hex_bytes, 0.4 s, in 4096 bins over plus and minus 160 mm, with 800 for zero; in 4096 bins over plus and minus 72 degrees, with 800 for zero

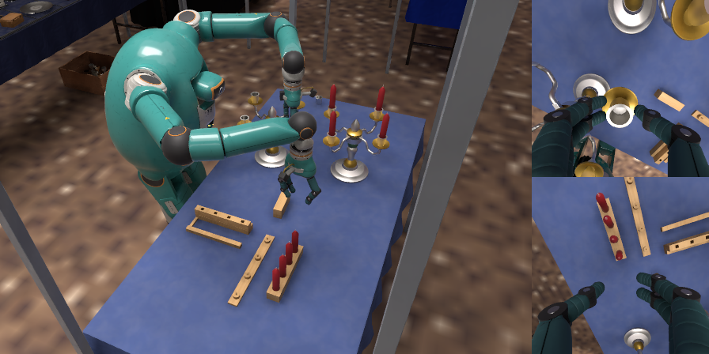R 80 871 915, 0 100 0, -79 0 61, 43, tips 0 -31 145, 12 30 147, -12 30 146. L 75 898 1304, -1 100 0, 13 0 -99, 37, tips 0 28 145, 12 -27 147, -12 -27 146. Base. Camera 1883, -1 66 75, 100 2 0

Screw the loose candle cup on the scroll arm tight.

800800800800800800A6580080080080080080080080080080D8038008018062C2B40800800800800800800800800800800800800
